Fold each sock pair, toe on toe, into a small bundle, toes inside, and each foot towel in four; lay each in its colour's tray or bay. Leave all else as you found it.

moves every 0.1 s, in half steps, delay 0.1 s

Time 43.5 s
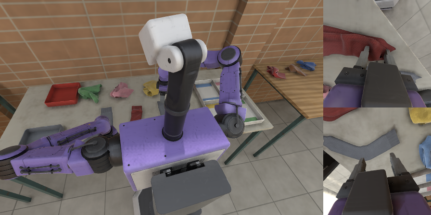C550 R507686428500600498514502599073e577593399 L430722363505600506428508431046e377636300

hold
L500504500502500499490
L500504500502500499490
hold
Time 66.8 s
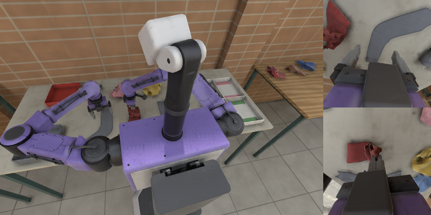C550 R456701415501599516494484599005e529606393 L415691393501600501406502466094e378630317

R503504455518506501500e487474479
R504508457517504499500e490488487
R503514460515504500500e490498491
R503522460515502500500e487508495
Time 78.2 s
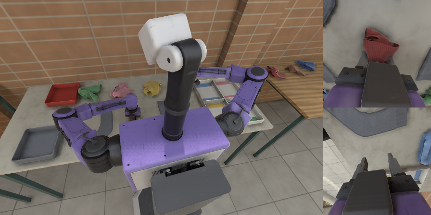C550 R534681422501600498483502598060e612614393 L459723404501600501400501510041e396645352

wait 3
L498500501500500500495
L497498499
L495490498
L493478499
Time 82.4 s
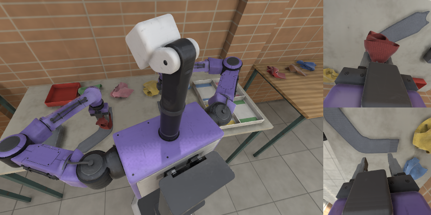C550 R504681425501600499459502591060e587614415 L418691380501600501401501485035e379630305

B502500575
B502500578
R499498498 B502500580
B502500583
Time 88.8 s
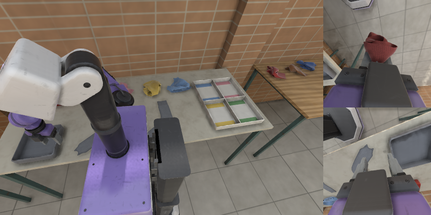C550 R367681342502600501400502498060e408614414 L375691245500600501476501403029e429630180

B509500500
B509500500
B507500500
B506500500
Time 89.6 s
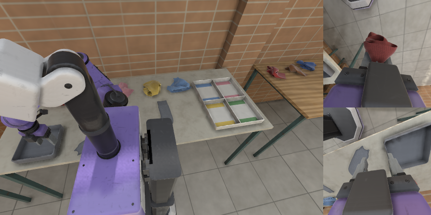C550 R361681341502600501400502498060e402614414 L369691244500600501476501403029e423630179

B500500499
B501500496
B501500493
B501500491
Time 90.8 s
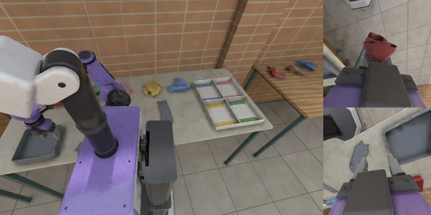C550 R363681350502600500400502506060e409614419 L363691253500600501468501405029e411630184

L500500500 B502500483
B502500485
B502500486
B502500488
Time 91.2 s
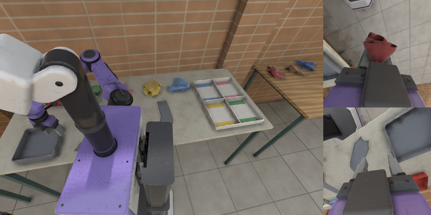C550 R364681355502600500401502511060e414614422 L359691258500600501463501407029e405630187

B502500490
B501500492
B501500494
B500500496
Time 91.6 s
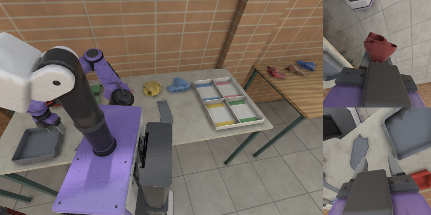C550 R365681359502600500401502514060e417614424 L357691262500600501460501408029e400630189

B500500497
B501500494
B502500486
B503500477
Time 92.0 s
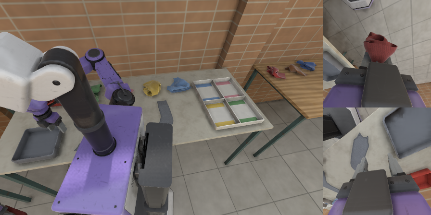C550 R366681361502600500401502516060e420614425 L356690264500600501459501409029e397630191

L499500503 B504500469
R502500504 B505500461
B506500454
L501500502 B507500447
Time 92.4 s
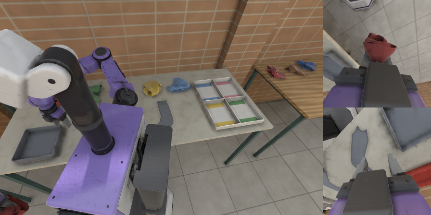C550 R369681369502600500403502524060e428614429 L352691274500600501451501413029e388630197

B508500441
B508500435
R501500502 B509500430
L501498502 B510499425
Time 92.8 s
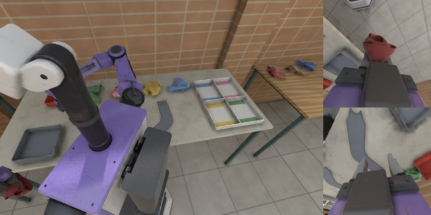C550 R379681386502600500408502540060e447614435 L346691295501600501437501422029e367630214

B511499422
R501500502500502500500 B511499419
L501500502 B511499417
B511499415
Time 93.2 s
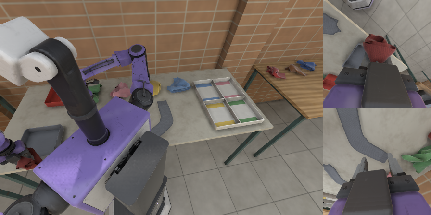C550 R396681406502600499420502560060e474614438 L343691325501600501421501439029e345630241

B511499416
B511499416
B511499417
B510499419
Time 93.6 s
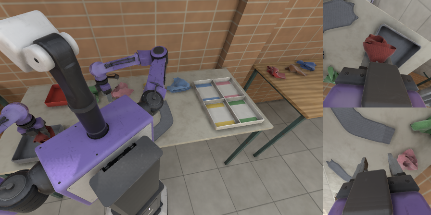C550 R420681422501600499438502579060e503614434 L348691357501600501408501460029e329630275

B510499422
B510499425
B509499430
B508499435
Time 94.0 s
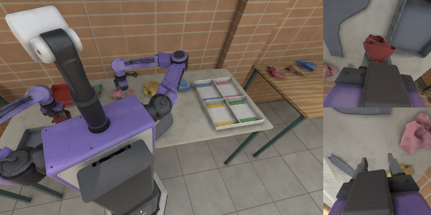C550 R448681432501600499461502592060e534614420 L362691389501600501401501486029e322630318

B508499441
B507499447
L497500499 B506499455
R497500499 B505499462
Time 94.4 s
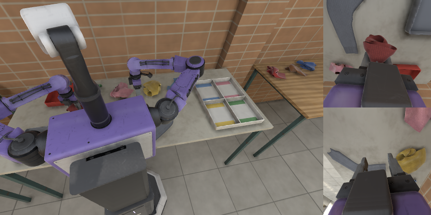C550 R466681435501600498475502597060e546614412 L373691405501600500400501501029e323630337

B504500469
B503500476
L499498498 B502500485
R497498499500498500500 L498498496 B501500493
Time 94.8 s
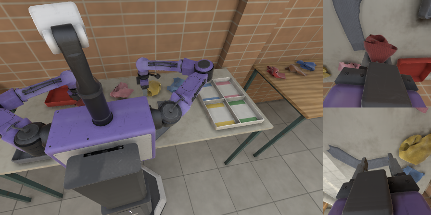C550 R476681435501600498485502599060e554614404 L381691414501600500401501511029e325630351

hold
hold
L500500500
hold
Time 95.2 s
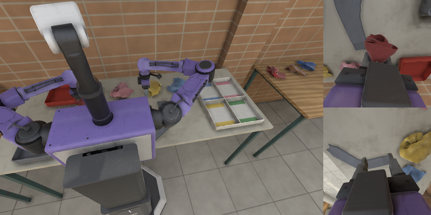C550 R477681435501600498485502599060e555614403 L382690415501600500401501512029e325630353

hold
L500500500
R500500500
hold
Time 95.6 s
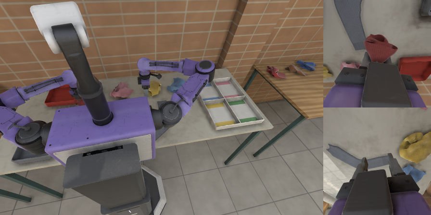C550 R477681435501600498485502599060e555614403 L382691415501600500401501512029e325630353

hold
hold
L475500517503496501500
L445500534505492502500
L414500548505488502500
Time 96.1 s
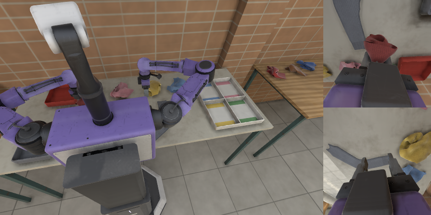C550 R477681435501600498485502599060e555614403 L380691416501600501401501511029e325630353

L397500553505488502500
L386502555505488502500
Re500500500 L383504557508488503500e495510487
L385506562508488503500e500512500
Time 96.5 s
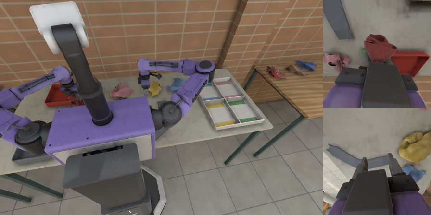C550 R477681435501600498485502599060e555614403 L362691426500600504400500503029e324630350

L389506567508488503500e505510513
L398502568508488503500e510510520
L406502567509488505500
L416508563509490505500
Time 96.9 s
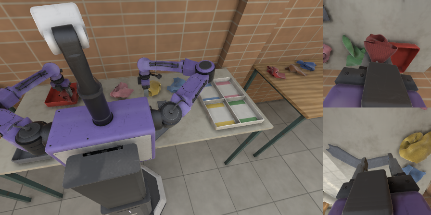C550 R477681435501600498485502599060e555614403 L343692437498600508400498496029e324632351

L421516561509490505500
L429530564510492503500
L433540569510492504500
L439546568510492504500
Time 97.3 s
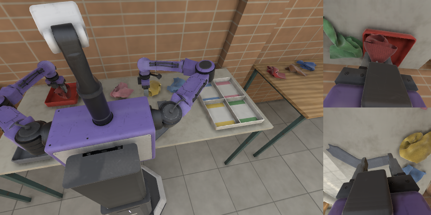C550 R477681435501600498485502599060e555614403 L329695448496599512401497490029e327634357

L445548566510492504500
L453544558510492504500
L461536548510492504500
L476522531508494503500
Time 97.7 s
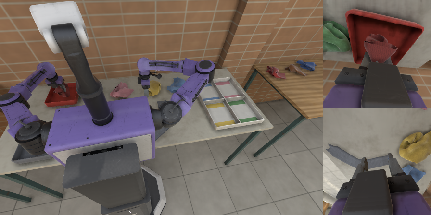C550 R477681435501600498485502599060e555614403 L320703459493598517401496485029e334637366

hold
hold
L500500500
hold
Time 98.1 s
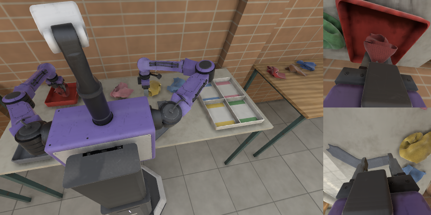C550 R477681435501600498485502599060e555614403 L318705462492598519402495483029e338639370

hold
L501506497e498512494
L504514494e496516495
L504524494e498514494
L505528496
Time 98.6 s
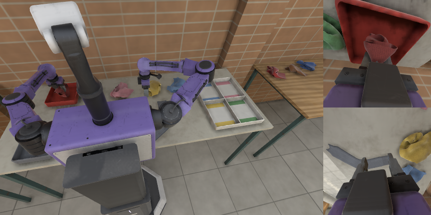C550 R477681435501600498485502599060e555614403 L318707461492598519402495483029e337641369

L502530499503500501500
L500528506
L496526512505500502500
L496524517506500504500
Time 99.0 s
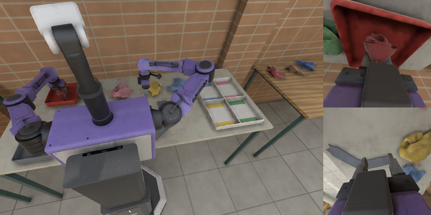C550 R477681435501600498485502599060e555614403 L318712461491598520402495483029e337642369

L496524517509500505500
L499524518508500503500
L499522513506500504500
L500520511505500502500
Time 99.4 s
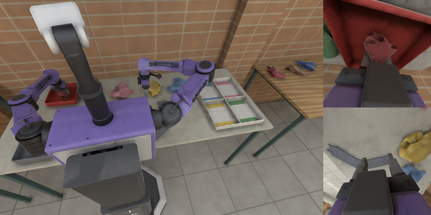C550 R477681435501600498485502599060e555614403 L317716464489597524402493483029e339644371

L501520508
L498520505503500501500
L497516503503500501500
hold
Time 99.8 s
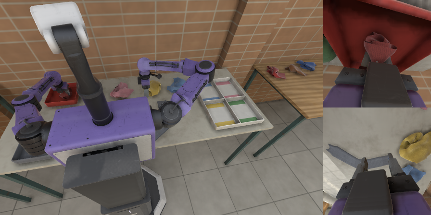C550 R477681435501600498485502599060e555614403 L317719466488596526402493482029e341646372

hold
hold
hold
hold
L500500500500500500506
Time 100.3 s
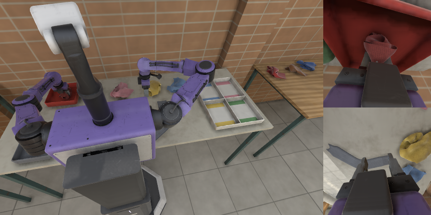C550 R477681435501600498485502599060e555614403 L317720466488596527402492482030e341646372

L501496502500500500518
L501496502
L501496502499500498512
hold
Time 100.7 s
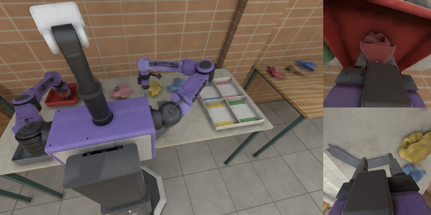C550 R477681435501600498485502599060e555614403 L317719466488596526402492482060e341645372

L502498499500500500511
hold
L499500498500500500512
hold
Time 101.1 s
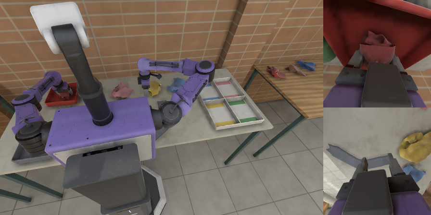C550 R477681435501600498485502599060e555614403 L317719466488596526402492482082e341645372

L500500500500500500512
L500500500
hold
hold
L500498500
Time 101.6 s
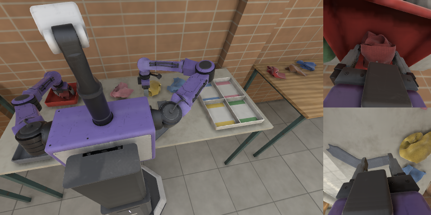C550 R477681435501600498485502599060e555614403 L317719466488596526402492482094e341645372

L501490497499500498500
L502478495497500497500
L503462490495500498500
L504446488492500497500e487480490
L503432481e475476482
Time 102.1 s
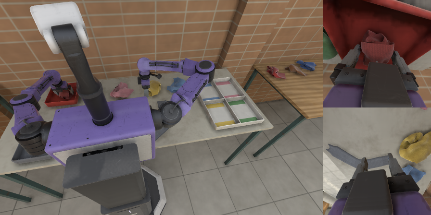C550 R477681435501600498485502599060e555614403 L318716465489596525402493482094e340644371

L505424476494500496500
L508424473494500496500
L511430469492498497500
L515436463491496495500
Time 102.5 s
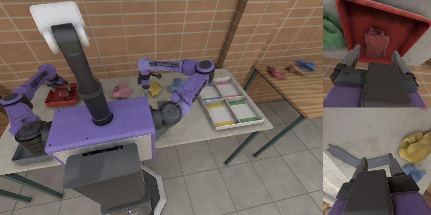C550 R477681435501600498485502599060e555614403 L318704462491597522402494483094e335639367

L519440457489492494500
L523446452489490494500
L524454453491490493500
L517472467493492494500
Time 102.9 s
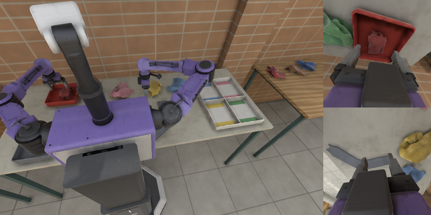C550 R477681435501600498485502599060e555614403 L321693455493598516402496479094e331633362

L508488484
hold
hold
L502500499
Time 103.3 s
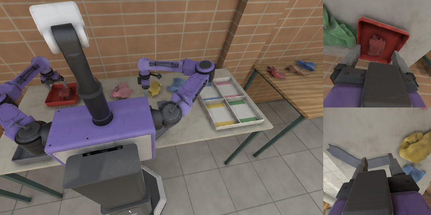C550 R477681435501600498485502599060e555614403 L324689451494599514403498476094e329631359

hold
hold
B499500500
B490500500
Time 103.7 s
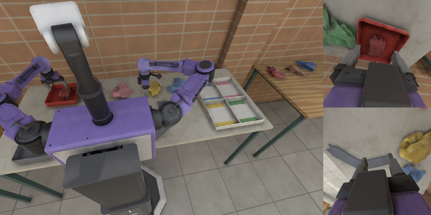C550 R477681435501600498485502599060e555614403 L324689451495599513403498476094e329631359

B475500500
B462500500
B457500500
B460500499
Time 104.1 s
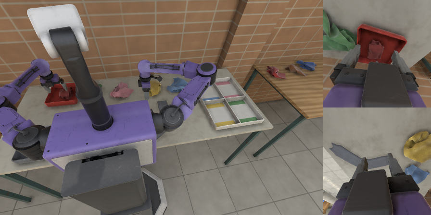C550 R479682427501600498485503599060e557614395 L326690443495599513403498476094e331631351

B472500499
L497508510
hold
hold
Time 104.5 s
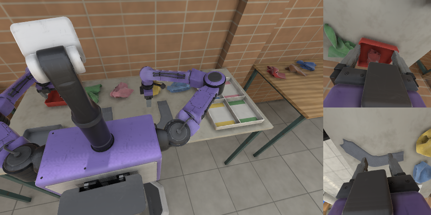C550 R483681413501600499485501599060e560614382 L329688429495599514403498476094e334631339

hold
hold
hold
hold
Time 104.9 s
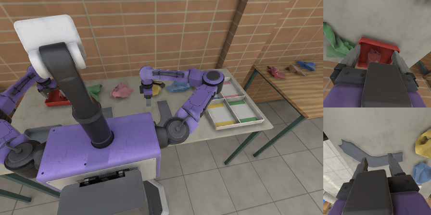C550 R482681414501600498485502599060e560614383 L329689430495599513403498476094e334631339

hold
R506508510500500500503 L522502491497496499497
R512512514500498500496 L548500474497494497493
R517518521 L573500461495492498500
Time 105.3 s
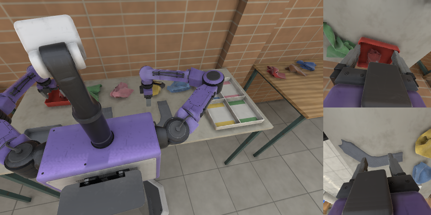C550 R483682415501600498485502599063e560615383 L330690430495599512403498475087e333631338

R520524527 L587502458494492496497
R521528530 L594504455494492496500
R524528531500498500496 L599502451494492496496e489498485
R524530533 L602500447492490497500
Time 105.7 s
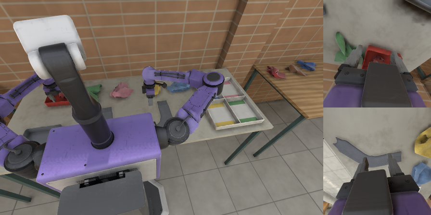C550 R486686420501600498484502599052e561617383 L345690422496599510405499470080e331630334

R525530535 L606498448492490497497
R527532539 L608498447492490497500
R529534540502498499497 L611500448493492494496
R531536539502498499507 L612504447493492494500e507492512
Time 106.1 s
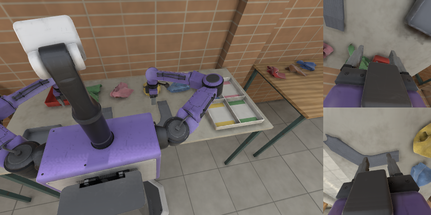C550 R490691425501600498483502599052e561619383 L361690414497600506406499465077e331629334

R532536536 L612506447494492496497e509496516
R531534539 L614506447492490497500e515498526
R528532542500498500496 L614504451492490497497
R526532541 L612504456494490496500
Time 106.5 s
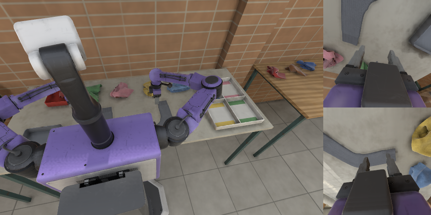C550 R496698433501600498483502598049e561622384 L383690404499600502409500460067e333627338

R525532540500498500494 L608506462497490497497
R526532537 L607506460499490498500e533494545
R527530534e496520506 L610508457500490500497e536492546
R524528531 L614510455500490500500e545494553
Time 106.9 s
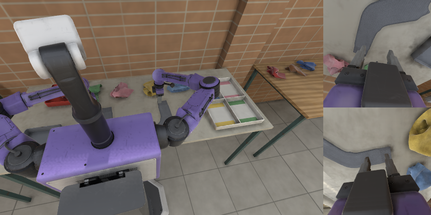C550 R500703439501600498481503598043e559624385 L400691398500600500411501455064e337626344

R522528528503498501497 L617512458500490500500e554496558
R521526526502498499507 L618514460499490498500
R521522524 L615516464499490498495
R517520519500498500500 L612516467499490498500
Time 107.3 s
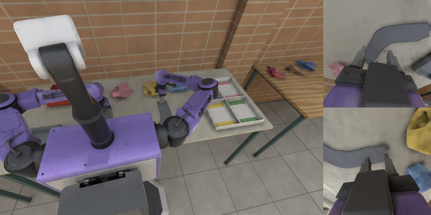C550 R504708445501600498480502598040e558627386 L423694390500600501414500448056e349624356

R513518516 L609516470500490500497e579502554
R508512510 L607516471500490500500
R504506505500500500503 L607518471502490499497
L601516472501490497500
